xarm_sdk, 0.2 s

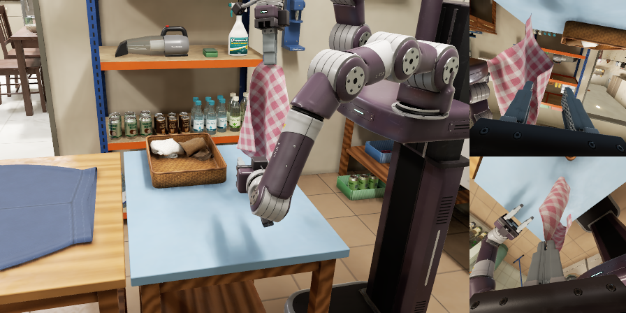R 394 31 1186, 0 26 -97, -57 -80 -21, 2. L 463 143 961, -13 -99 -9, 99 -13 0, 47. Base. Camera 756 1064 1398, -24 -89 -40, -97 25 3
right.set_servo_cartesian([393.6, 31.0, 1186.0, -167.6, 8.2, -33.6])
right.set_gripper_position(19)
left.set_servo_cartesian([463.0, 143.4, 960.7, 178.3, 84.8, 80.7])
left.set_gripper_position(423)
base.move(0.0, 0.0, 0.0)

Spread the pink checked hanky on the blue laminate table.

right.set_servo_cartesian([393.5, 30.9, 1186.1, -167.6, 8.2, -33.6])
right.set_gripper_position(26)
left.set_servo_cartesian([463.0, 143.4, 960.8, 178.4, 84.8, 80.9])
base.move(0.0, 0.1, 0.0)
